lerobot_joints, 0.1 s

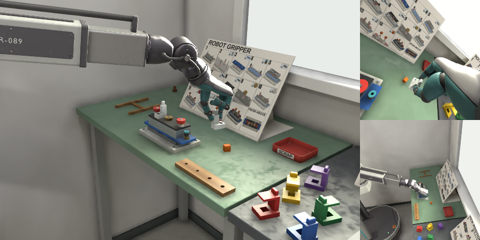R joints 38 82 118 7 -44 -12, 625 -404 131, 1 -2 -100, 88 -48 2, 0, tips 15 36 121, 16 64 122, 7 33 70, -8 29 65, -16 31 56. Torso joints 708. Base. Camera -257 -904 529, 76 54 -38, 58 -82 0
{"j1.pos": 37.5, "j2.pos": 81.5, "j3.pos": 118.1, "j4.pos": 7.1, "j5.pos": -44.1, "j6.pos": -12.3, "grip.pos": 0, "thumb_x.pos": 15.4, "thumb_y.pos": 35.9, "thumb_z.pos": 121.3, "index_x.pos": 15.7, "index_y.pos": 63.6, "index_z.pos": 122.2, "middle_x.pos": 6.9, "middle_y.pos": 32.8, "middle_z.pos": 70.3, "ring_x.pos": -7.8, "ring_y.pos": 28.7, "ring_z.pos": 65.0, "little_x.pos": -16.5, "little_y.pos": 31.2, "little_z.pos": 56.3, "t1.pos": 708.0, "forward.pos": 0.0, "left.pos": 0.0, "turn_left.pos": 0.0}

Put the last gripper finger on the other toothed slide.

{"j1.pos": 33.9, "j2.pos": 82.4, "j3.pos": 88.2, "j4.pos": 8.4, "j5.pos": -45.1, "j6.pos": -14.2, "grip.pos": 0, "thumb_x.pos": 17.4, "thumb_y.pos": 48.9, "thumb_z.pos": 116.3, "index_x.pos": 18.4, "index_y.pos": 49.0, "index_z.pos": 118.6, "middle_x.pos": 6.9, "middle_y.pos": 32.9, "middle_z.pos": 70.2, "ring_x.pos": -8.0, "ring_y.pos": 29.0, "ring_z.pos": 63.7, "little_x.pos": -16.1, "little_y.pos": 31.3, "little_z.pos": 57.1, "t1.pos": 708.0, "forward.pos": 0.0, "left.pos": 0.0, "turn_left.pos": 0.0}
